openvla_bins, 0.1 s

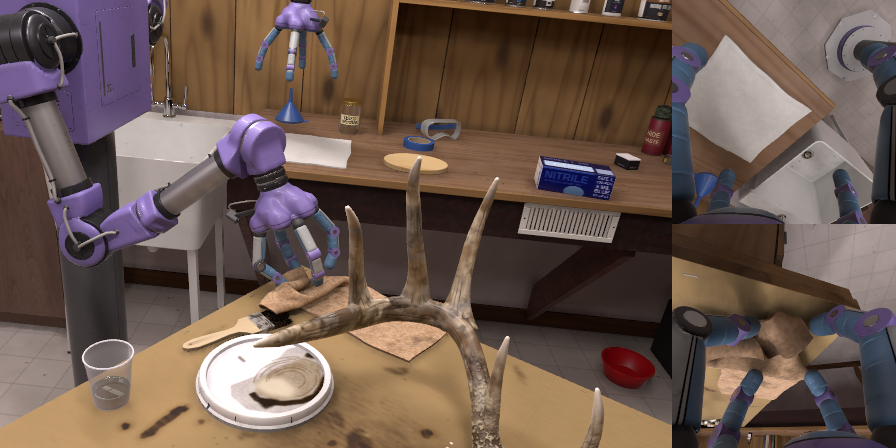R -59 94 1134, 32 91 26, 85 -40 36, 78, tips 0 -48 178, 50 1 178, 0 50 179, -50 0 179. L -113 -445 1676, -9 91 41, -10 40 -91, 195, tips 0 110 179, 110 0 179, 0 -110 179, -110 0 179. Camera 583, 9 -91 -41

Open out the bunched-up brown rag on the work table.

127 128 128 128 128 128 93 128 130 128 127 128 128 128 126 128 130 128 128 128 128 128 128 128 128 255 128 128 128 128 128 128 128 128 128 128 128 128
